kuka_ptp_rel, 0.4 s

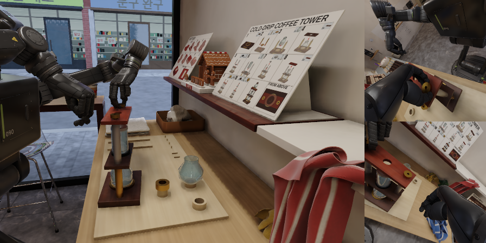R joints 139 51 -96 132 94 -81 72, 367 -139 1094, 0 0 -100, 98 17 0, 0, tips 14 62 114, 22 43 122, 5 36 117, -10 43 56, -22 41 51. L joints 113 45 -83 96 136 -87 -54, 403 133 1090, 0 0 -100, 38 93 0, 23, tips 16 -28 125, 24 -66 125, 6 -66 126, -10 -40 65, -21 -39 59. Torso joints 235. Base. Camera 642 -770 1281, 0 96 -27, 100 1 2

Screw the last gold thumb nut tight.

R: PTP_REL {A1 -0.07, A2 0.05, A3 -0.06, A4 0.11, A5 -0.09, A6 0.06, A7 0.06}
L: PTP_REL {A1 -2.63, A2 -7.63, A3 2.26, A4 -8.14, A5 3.04, A6 -14.39, A7 -19.43}
L: GRIP(5.7)
L: SET_thumb({thumb_x -0.4, thumb_y -7.2, thumb_z -3.6})
L: SET_index({index_x -0.2, index_y 4.2, index_z -2.2})
L: SET_middle({middle_x -0.3, middle_y 4.4, middle_z -1.9})
L: SET_ring({ring_x 0.1, ring_y 0.9, ring_z -3.6})
L: SET_little({little_x 0.8, little_y -0.1, little_z -3.2})
